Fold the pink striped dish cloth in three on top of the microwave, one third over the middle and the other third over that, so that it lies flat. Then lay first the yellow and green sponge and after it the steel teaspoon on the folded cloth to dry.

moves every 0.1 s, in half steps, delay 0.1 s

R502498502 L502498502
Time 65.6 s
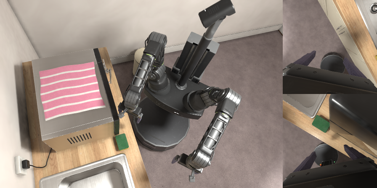C563 R512794359500600500411500546110e544711436 L586794288500600500411500546110e632721359

R502492502 L502492502
R502480502e500482500 L500478502e498482500
R502464502e500464498 L500462502e498464500
R502452502e500456498 L500454502e500456500
R502452502e500458500 L502452502e500458498
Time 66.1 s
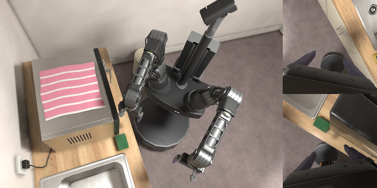C563 R512786359500600500411500546110e543705436 L586787288500600500411500546110e632714359

R502456502e502458498 L502456502e500460500
R500468502e503460496 L502468502e498460500
R500486502e503476496 Le498478498
hold
hold
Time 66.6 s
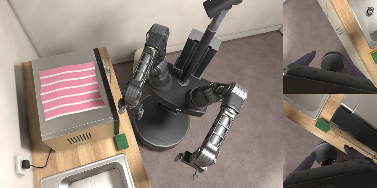C563 R512780359500600500411500546110e544697436 L586780288500600500411500546110e632707359

R502496502
hold
R502494502500500502460 L499494504500500502460
R507480497497504508460 L488484520497502508460
R511460494493510517460 L475470538492504513460
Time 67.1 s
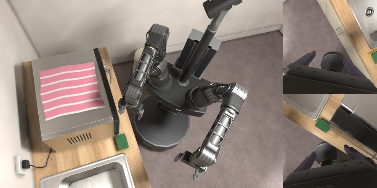C563 R512778358498600499412498547110e544697438 L585779289498600499412498547107e634706361

R514442492490514525500 L462454554489508518460
R510430490489516527460 L450446564488510522460
R502426488487514526460 L441444567488512524460
R492428486485512526460 L436444566488514524460
R480430488486512524460e559500502 L430442563488514522463
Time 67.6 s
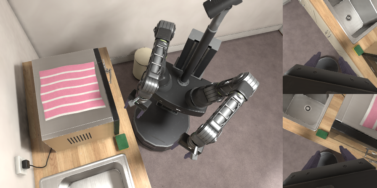C563 R513760355473596490421484560066e555696443 L571765306477597489418487556062e648700373

R470432489486510522468e562504495 L427444558489516518500
R461434489485506518500e543504497 L423446555489518516500
R455436490485504516500e520502502 L420446553487518516500
R445438492483502515500e501500504 L416446552487520516500
R436442493483502513500 L416450548489520514500
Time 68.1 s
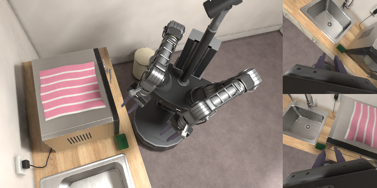C563 R501742352457588479428481567034e564697443 L549750321459590483432482571034e648699376

R430446492484500511500 L413452543490520512500
R424450491484498511500 L411454543488522510500
R418452492482498509500 L409458541488522510500
R412456493482498507500 L408460540488522510500
R406462491484496507500 L408462538488524510500
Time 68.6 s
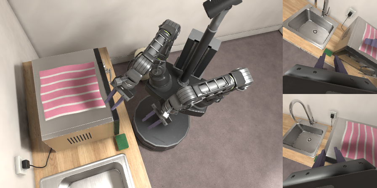C563 R479728349450579465429485569034e555697443 L524738333448584484449485585034e636699376

R402466491484496507500e437502503 L406464536488524510500
R402472491483496505500e428506504 L409470535488522510500
R400480490483498505500e422512502 L408476537488522510500
R402488491487500504500e396524512 L413482533490522510500
R402494489487502504500e366544523 L419488532490522510500
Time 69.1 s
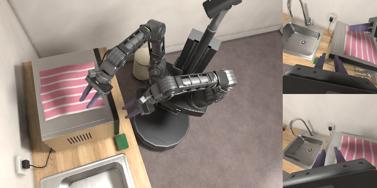C563 R452722347448572453427492568034e532700445 L498731343438578488471491595034e618704375

R400502488485504503500e374554514 L421494533490520510500
R404516481487506502500 L422502537490520510500
R405528483489510502500 L429512532490518512500
R412540480491512503500 L438518532492518513500
R420548482493514503500 L448526531494516513500
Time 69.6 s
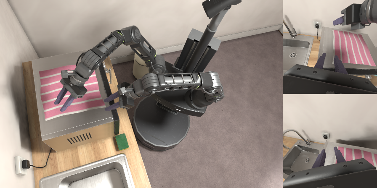C563 R423729343444566450433498574034e505714443 L477733352429571494489498599034e604710375

R428554483495516503500e454542472 L454534530496514513500
R446548486495516503500e464536475 L467532527496510511500
R463538489498514502500e475528479 L478526520499506508500
R485520495e486516487 L492512513499504506500
R498504498
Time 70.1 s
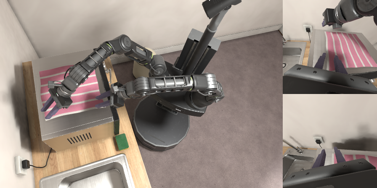C563 R409741340438565456442500582034e497723436 L468741358423564498498500600034e603711374

L506498501
hold
hold
hold
R506496503
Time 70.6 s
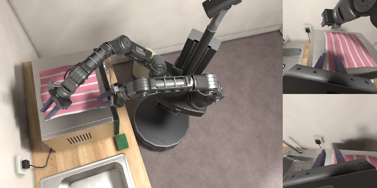C563 R409741339437564456442500582034e497723436 L468741358423564498498500600034e603711374

R508494503498502500500 L506496501
hold
R504496503500500500500
hold
R504498501
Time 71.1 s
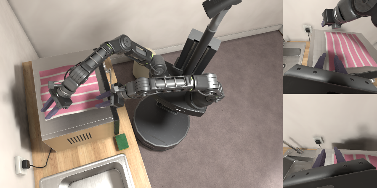C563 R409741340437564456443500582034e497722437 L468741358423564498498500600034e603711374

R506506501 L506506501
R510524502502500498500 L510526502
R513540504 L514540502
R513546504503500496500 L514544500
R511540504 L512542500500500498500
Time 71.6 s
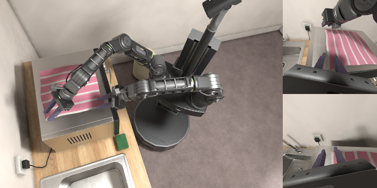C563 R411749340438566457443500582034e497722439 L470749358423564498498500600034e606709373

R508532501 L510532502
R506522501500500498500 L506522501
R504516503 L504514501
R504512501 L504512501
L504506501
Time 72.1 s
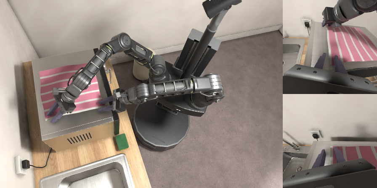C563 R412755340439567457443500582035e497723441 L471755358423564498498500600034e607709373

hold
hold
R504500503500500500466 L504502501500500500466
R502498500 L504500501
R502498500
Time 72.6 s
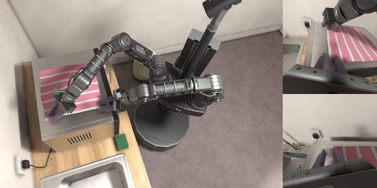C563 R412755340439567457443500582034e497723441 L471755358423564499498500600034e607709373

hold
hold
hold
R504498501
hold
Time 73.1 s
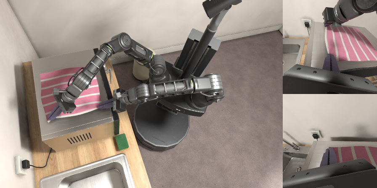C563 R412755340439567457443500582002e497723441 L471755358423564499498500600002e607709373

hold
hold
hold
R503478507 L501480506
R500456512498500502500 L500458512
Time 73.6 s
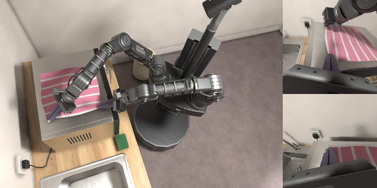C563 R412753341439567457443500582002e497722441 L471754358423564499498500600002e607709373

R498444524497498504500 L498442524
R494442533497498506500 L494442535500502502500
R489448549497498504500 L489450549
R485460560500498502500 L485460560500502502500
R484478566500496502500 L484478568499502504500
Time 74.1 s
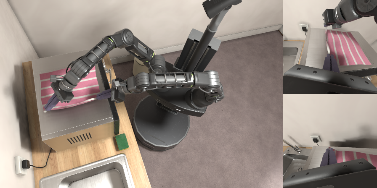C563 R409740352438564455441500581002e501719447 L468740369423564499499500600002e604709379

R484496566500496500500 L484496568499502504500
R485514562502498498500 L485512562500502502500
R487526552503498496500 L487526552500502502500
R490534543503498496500 L490536543500502502500
R494536535503498496500 L494536535500502500500
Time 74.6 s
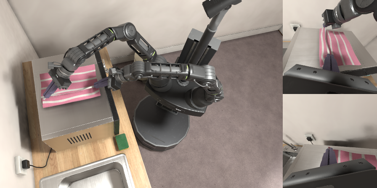C563 R404745367440566454439500580002e503718457 L463745385422562500501500600002e602709385

R495536526503498496500 L497534528
R498532520503500496500 L498532520
R500518512 L500520510
hold
hold
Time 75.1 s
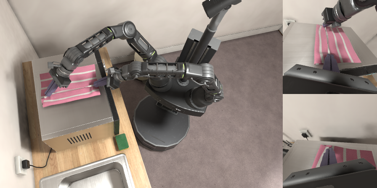C563 R403752372442568455439500579002e503720460 L462752389422562501501500600002e601710387

hold
R504498501500500500532 L504498503500500500532
L504498503
hold
hold
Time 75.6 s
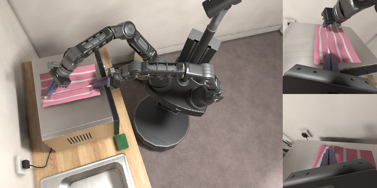C563 R403752371442568455439500579005e502720460 L462752390422563501501500600005e600710387

hold
hold
hold
hold
hold
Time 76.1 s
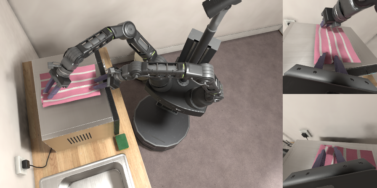C563 R403752371442568455439500579034e502720460 L462752390422563501501500600034e600710387

hold
R498496522 L497498520
R493492541 L491494539
R490472543498500502500 L492472543
R492448535495498505500 L496446536500502502500
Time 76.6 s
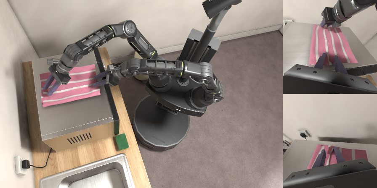C563 R401749378442567455439500579034e504720463 L460749396422563501502500600034e598711390

R488438543492498509500 L499436542506504503500
R482442556490498510500 L500436559512508502500
R471458570490498512500 L497452575511512504500
R468480578490498510500 L495476584509516506500
R468502578492500509500 L493502586501518506500
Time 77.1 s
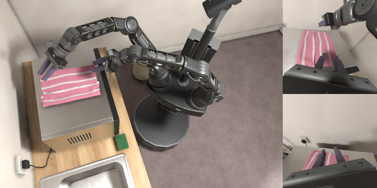C563 R394737394437558448437501578034e506723473 L459736413421560513511493599034e595713394

R473518572497504506500 L492522580495520507500
R480526553500506502500 L493534562491516506500
R490526535502506500500 L495532540491512506500
R497516518 L499518518495506505500
hold
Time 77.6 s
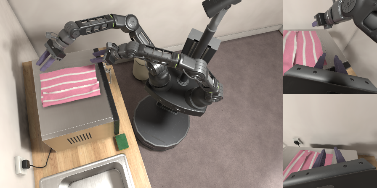C563 R389743407433556450440500580034e507726480 L456743428420557519523500597034e594714397

hold
hold
hold
hold
hold
